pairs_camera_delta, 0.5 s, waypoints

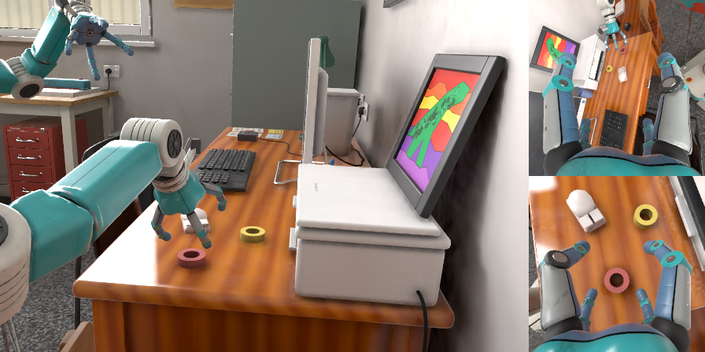R -127 80 808, 16 60 78, 48 65 -59, 96, tips 0 -54 123, 54 0 124, 0 55 124, -54 0 124. L -391 -297 1069, 51 73 -46, -78 16 -60, 126, tips 0 73 123, 73 0 123, 0 -73 123, -73 0 123. Camera 384, 4 -96 -28

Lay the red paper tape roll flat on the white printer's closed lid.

R: position x=+5 y=+26 z=+21 rotation rx=+0.0 ry=+0.5 rz=+0.1 grip=+1 thumb thumb_x=+0 thumb_y=+1 thumb_z=+0 index index_x=+0 index_y=+0 index_z=+0 middle middle_x=+0 middle_y=+0 middle_z=+0 ring ring_x=+0 ring_y=+0 ring_z=+0 | L: position x=+0 y=+0 z=+0
